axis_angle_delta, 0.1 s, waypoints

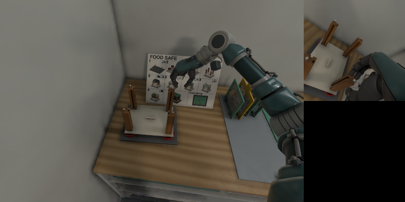R 582 -210 280, -1 1 -100, 35 94 0, 26, tips 16 28 124, 24 68 126, 6 68 125, -10 40 66, -22 39 60. Base. Head -8 49. Camera 132 -16 716, 65 -9 -76, -14 -99 0

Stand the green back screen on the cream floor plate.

position: 1.1 -5.0 -0.1; rotation: 0.09 0.15 0.99 2.8; gripper: 1.1; thumb: 0.1 0.7 -0.2; index: -0.1 -0.6 -0.1; middle: 0.0 -0.5 -0.1; ring: 0.0 0.0 -0.1; little: 0.1 0.0 -0.2
base: 0.0 0.0 0.0
head: -0.4 -0.2
